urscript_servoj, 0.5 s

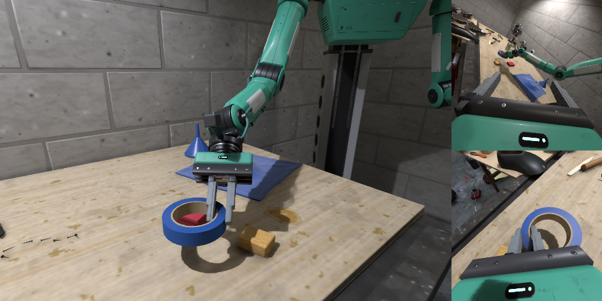R joints 28 15 5 51 -145 33 -31, 785 -432 82, 78 5 -63, 5 -100 -1, 20. L joints -4 12 1 111 94 -75 132, 473 116 307, 23 -97 -7, -88 -24 40, 110. Torso joints 637. Camera 1143 -364 323, -94 -15 -31, -15 99 -1
servoj([0.4914, 0.2592, 0.0872, 0.8827, -2.5258, 0.5749, -0.5419]) # right
rq_move(208) # right
servoj([-0.0697, 0.2125, 0.0217, 1.9393, 1.6366, -1.3109, 2.3115]) # left
rq_move(0) # left
set_torso([0.637])

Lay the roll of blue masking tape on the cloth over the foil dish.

servoj([0.4606, 0.2600, 0.0922, 0.9342, -2.5407, 0.5915, -0.5203]) # right
rq_move(254) # right
servoj([-0.0703, 0.2126, 0.0222, 1.9402, 1.6367, -1.3108, 2.3117]) # left
